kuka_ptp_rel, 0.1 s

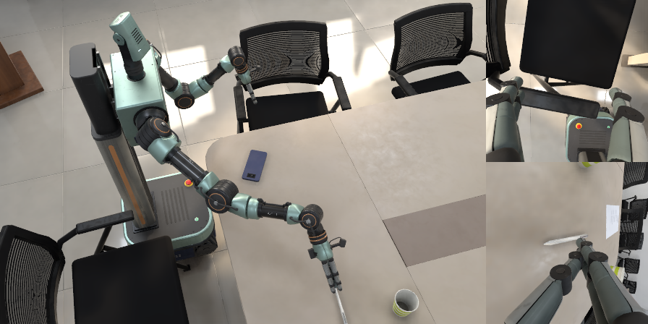R joints 47 45 44 -7 -69 63, 549 -812 53, 12 -72 -68, -5 -69 72, 0, tips 0 23 143, 12 23 157, -12 23 157. L joints 21 0 107 0 -113 90, 542 236 -29, 26 0 -97, 0 -100 0, 126, tips 0 75 145, 12 -74 147, -12 -74 147. Torso joints 518. Camera 170 -1320 1477, 12 60 -79, 97 -25 -4

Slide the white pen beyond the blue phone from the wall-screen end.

; hold
